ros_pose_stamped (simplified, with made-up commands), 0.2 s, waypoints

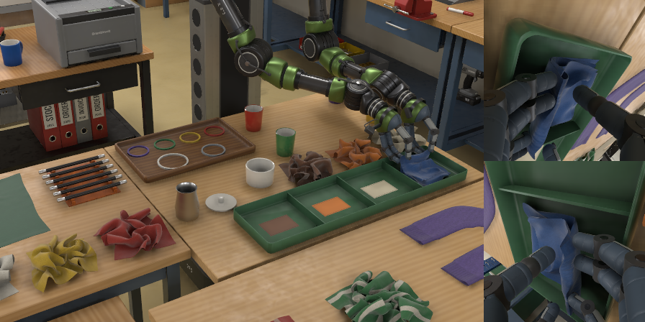R 693 133 53, 61 13 -78, -78 -7 -62, 16, tips 0 -17 145, 12 16 147, -12 16 147. L 694 223 54, 62 -5 -78, 76 29 58, 15, tips 0 17 145, 12 -15 147, -12 -16 146. Base. Camera 1860 -1159 1003, -73 46 -50, 52 85 1
right_pose: {position: {x: 0.6932, y: 0.1330, z: 0.0532}, orientation: {x: -0.705, y: 0.628, z: -0.196, w: 0.266}}
right_gripper: {position: 0.0162}
right_thumb: {thumb_x: 0.0000, thumb_y: -0.0173, thumb_z: 0.1451}
right_index: {index_x: 0.0115, index_y: 0.0162, index_z: 0.1465}
right_middle: {middle_x: -0.0115, middle_y: 0.0158, middle_z: 0.1467}
left_pose: {position: {x: 0.6941, y: 0.2230, z: 0.0537}, orientation: {x: 0.568, y: 0.755, z: 0.174, w: 0.278}}
left_gripper: {position: 0.0153}
left_thumb: {thumb_x: 0.0000, thumb_y: 0.0168, thumb_z: 0.1454}
left_index: {index_x: 0.0115, index_y: -0.0154, index_z: 0.1470}
left_middle: {middle_x: -0.0115, middle_y: -0.0157, middle_z: 0.1464}
base: {forward: 0.0000, left: 0.0000, turn_left: 0.000}

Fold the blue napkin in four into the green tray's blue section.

right_pose: {position: {x: 0.6851, y: 0.1334, z: 0.0580}, orientation: {x: -0.705, y: 0.628, z: -0.196, w: 0.266}}
right_gripper: {position: 0.0168}
right_thumb: {thumb_x: 0.0000, thumb_y: -0.0179, thumb_z: 0.1456}
right_index: {index_x: 0.0115, index_y: 0.0165, index_z: 0.1465}
right_middle: {middle_x: -0.0115, middle_y: 0.0169, middle_z: 0.1468}
left_pose: {position: {x: 0.6860, y: 0.2232, z: 0.0585}, orientation: {x: 0.567, y: 0.755, z: 0.174, w: 0.279}}
left_gripper: {position: 0.0174}
left_thumb: {thumb_x: 0.0000, thumb_y: 0.0167, thumb_z: 0.1454}
left_index: {index_x: 0.0115, index_y: -0.0197, index_z: 0.1478}
left_middle: {middle_x: -0.0115, middle_y: -0.0155, middle_z: 0.1463}
base: {forward: -0.0001, left: 0.0001, turn_left: 0.000}
